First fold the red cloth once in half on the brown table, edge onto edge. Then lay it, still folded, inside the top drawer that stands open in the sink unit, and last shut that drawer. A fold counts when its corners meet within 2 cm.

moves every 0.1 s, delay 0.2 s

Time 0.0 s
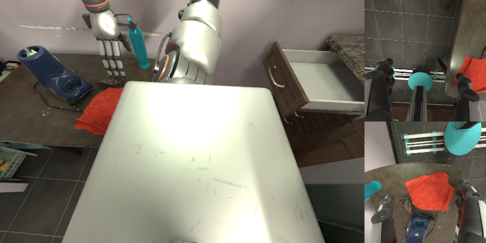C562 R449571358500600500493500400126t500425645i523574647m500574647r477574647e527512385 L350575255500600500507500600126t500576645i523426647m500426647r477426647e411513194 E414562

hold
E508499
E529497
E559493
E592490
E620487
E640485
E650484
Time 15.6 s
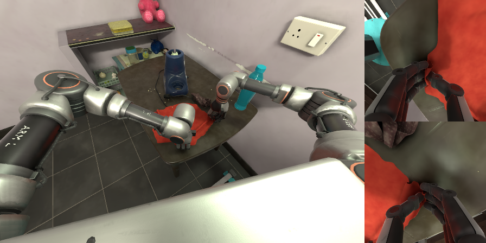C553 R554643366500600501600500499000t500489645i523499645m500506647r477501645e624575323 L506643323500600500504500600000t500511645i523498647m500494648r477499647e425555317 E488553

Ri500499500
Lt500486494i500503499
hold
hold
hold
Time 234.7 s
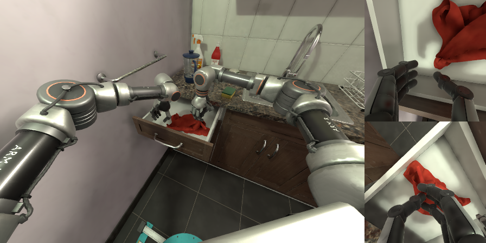C543 R528612383500600500414500449000t500492644i523494644m500509648r477496644e598552338 L472618389481598509586521454032t500526645i523476646m500476647r477476646e433544316 E488543

R503502506502499499500
R506504513504498498500
R509506519506497497500
R511508522507496496500
R512511523508495496500
R511514522508495496500
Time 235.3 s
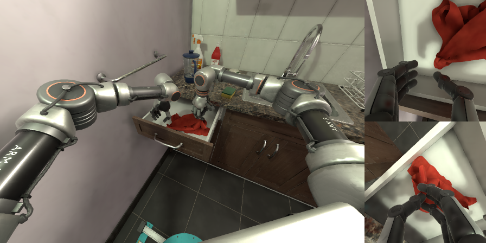C543 R531614389504600506416506446000t500492644i523494644m500509648r477496644e597552338 L472618389481598509586521454032t500526645i523476646m500476647r477476646e433544316 E488543

R511516521507496496500
R510517519507496496500
R509517515506496497500
R508516510504496498500
R505512503501496498500
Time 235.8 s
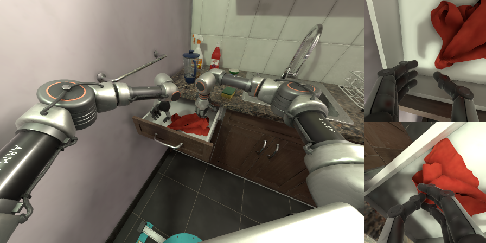C543 R537622401510598519422520441000t500492644i523494644m500509648r477496644e596555338 L472618389481598509586521454032t500526645i523476646m500476647r477476646e434544316 E488543

R502507496500496499500
R499501488498496500500
R497496482496496501500
R496494478495496501500
R495494474494495501500
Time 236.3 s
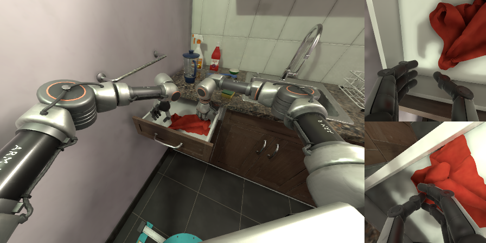C543 R539626400510597521427521435000t500492644i523494644m500509648r477496644e598556338 L472618389481598509586521454032t500526645i523476646m500476647r477476646e434544316 E488543

R494496473492494501500
R493498473492494500500
R493500474492494500500
R494502475492494500500
R494504477492494500500
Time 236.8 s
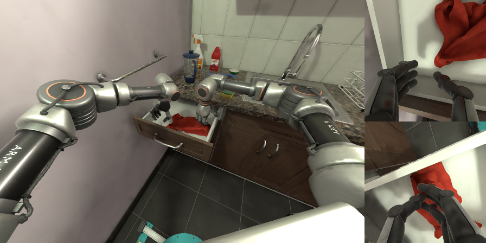C543 R535624385507599509434512425000t500492644i523494644m500509648r477496644e602556336 L472618389481598509586521454032t500526645i523476646m500476647r477476646e433544316 E488543

R495505480493495500500
R495504484495496501500
R496504488496497501500
R498502493
hold
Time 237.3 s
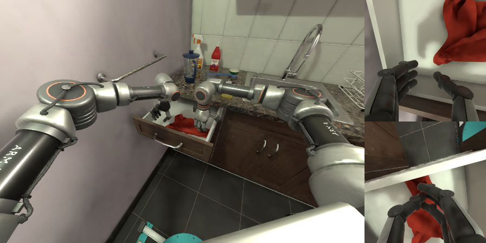C543 R532626374506600498442502419000t500493644i523494644m500510648r477496644e602558336 L472618389481598509586521454032t500526645i523476646m500476647r477476646e434544316 E488543

hold
hold
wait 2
R498499507502500501500 L501500501500497498500t500499500m500501500
R496497514504501502500e496496502 L502500502501494496500t500495499i500502500m500503499r500502500
R495495520506502503500e496495502 L502501502501492495500t500499500i500501500m500501500r500501500
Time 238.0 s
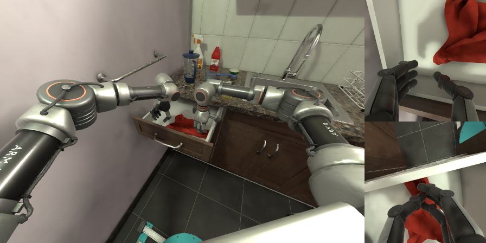C543 R532626373506600497442501418000t500493644i523494644m500510648r477496644e602558336 L472618389481598509587520454032t500526645i523476646m500476647r477476646e433544316 E488543

R494494523507503504500e498497501 L502502502500490494500t500494498i500503499m500504499r500503499
R492494526508503505500e496497502 L502501503500488494500t500500501i500501500m500501500r500501500
R491495528508503505500 L503501503500488494500t500497500i500502500m500502500r500502500e500502500
R490497528508503504500 L503501503500489495500t500502501i500500501m500499501r500500501
R489500528508503504500 L502501502500490496500m500499500
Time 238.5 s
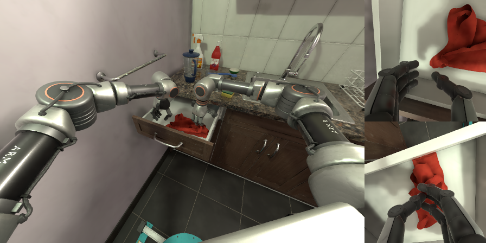C543 R528622387498599510438507422000t500493644i523494644m500510648r477496644e599555337 L474618390491599506596510473026t500523645i523478646m500479646r477478646e433544316 E488543

R488503528508504504500 L502502501500491496500m500499500
R487505527508504503500 L502502501500492497500t500501500
R486506526508503503500 L502502501500493497500
R486506526507503503500 L502502501500494498500
R487507523506503503500 L501501500500495499500
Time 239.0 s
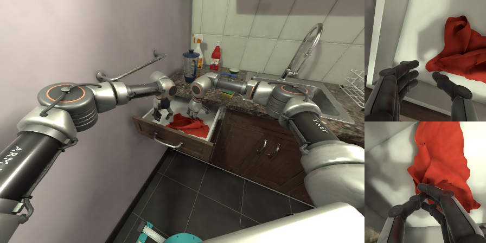C543 R521623402493597524432513428000t500493644i523494644m500510648r477496644e592557340 L476619391497600505599504490028t500524645i523478647m500478647r477478647e433546316 E488543

R487509520505502503500 L501501500500496499500
R489509517504502502500
R490509514503502502500 L501500500500499499500
R491508511502501502500 L500500500
R494506508
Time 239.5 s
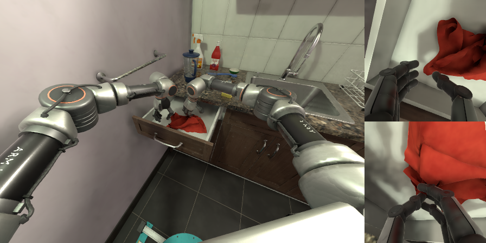C543 R514628413490594531429515432000t500493644i523494644m500510648r477496644e583561341 L476619391498600505600502496028t500524645i523478647m500478647r477478647e433546316 E488543

R497503504501500501500
R499501501
R500500500
hold
hold
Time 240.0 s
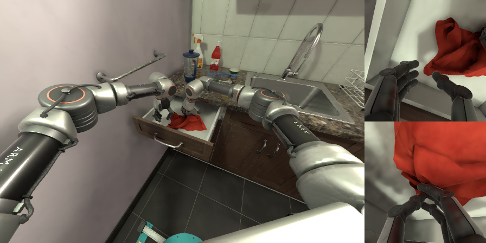C543 R512629415489594533428515432000t500493644i523494644m500510648r477496644e580562342 L476619391499600505600502496028t500524645i523478647m500478647r477478647e432546316 E488543

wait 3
Rt500505497i500507502m500493497r500506502
Rt500493500i500519503m500504498r500516503
Rt500485500i500524502m500511498r500522502
Rt500483501i500518501m500513498r500517501
Rt500487501i500515501m500511500r500514501
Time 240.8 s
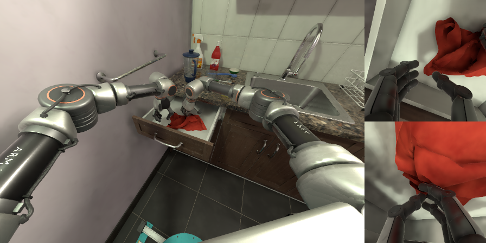C543 R513629415489594533428515432002t500491644i523503645m500510647r477504646e580562341 L476619391499600505600502496028t500524645i523478647m500478647r477478647e432546316 E488543

Rm500505500
Rt500498500
hold
Ri500503500
R500499500r500501500
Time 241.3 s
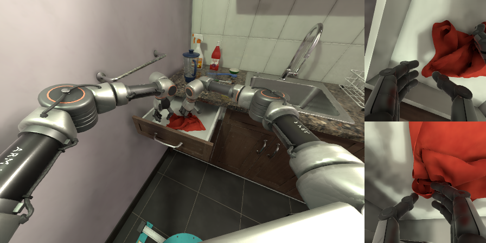C543 R513629415489594533428515432028t500477645i523521646m500522646r477521647e580562341 L476619391499600505600502496028t500524645i523478647m500478647r477478647e432546316 E488543

hold
R500498500
R499497499
R499494497i500499500
R500491494i500499500
R501488491499499499500
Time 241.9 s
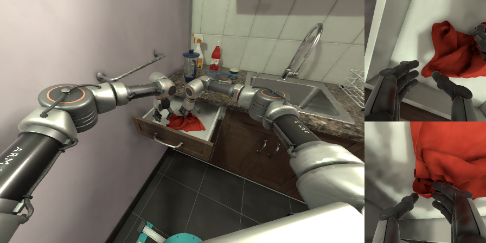C543 R512628415489594533428515432028t500477645i523523646m500522646r477522647e581561341 L476619391499600505600502496028t500524645i523478647m500478647r477478647e432546316 E488543

R504485486496496498500
R506484481493494496500
R510484476491492495500
R513486472490489494500
R516490470489488494500
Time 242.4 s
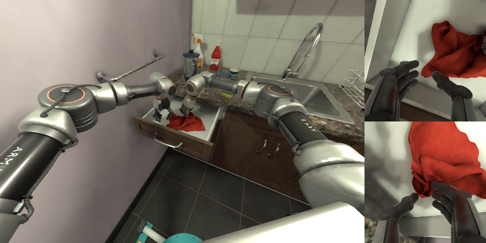C543 R514621407491596526433513427028t500477645i523522646m500522646r477522647e586556341 L476619391499600505600502496028t500524645i523478647m500478647r477478647e432546316 E488543

R516495469489488494500
R516499470490488495500
R515502472491488496500
R513504476492490496500
R510504481494493497500
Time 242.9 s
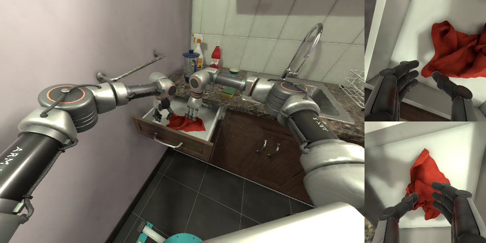C543 R523617391497600507452505412028t500477645i523522646m500522646r477522647e594555339 L476619391499600505600502496028t500524645i523478647m500478647r477478647e432546316 E488543

R506502490496496498500
R502501497
hold
hold
hold
